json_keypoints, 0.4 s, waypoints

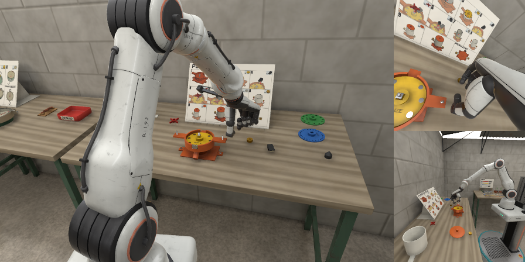R 667 -208 87, -6 5 -100, 88 -46 -8, 19, tips 24 38 155, 24 96 156, 9 62 106, -14 58 94, -30 55 85. Base. Camera -199 -204 627, 84 15 -52, 13 -99 -7
{"arm": {"points": [674.1, -213.3, 207.0, 649.5, -198.8, 88.8, 684.1, -216.8, 85.8], "thumb": [23.7, 38.2, 154.9], "index": [24.1, 95.6, 156.4], "middle": [8.7, 61.6, 105.6], "ring": [-14.0, 57.5, 93.8], "little": [-30.5, 55.3, 85.1]}, "base": [0.0, 0.0, 0.000]}

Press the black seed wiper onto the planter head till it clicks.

{"arm": {"points": [676.5, -276.7, 190.2, 661.5, -257.8, 71.0, 684.7, -289.0, 69.5], "thumb": [23.8, 38.2, 155.1], "middle": [8.0, 61.8, 105.2], "ring": [-14.0, 57.6, 93.3], "little": [-30.1, 55.7, 84.7]}, "base": [0.1, 0.1, 0.000]}
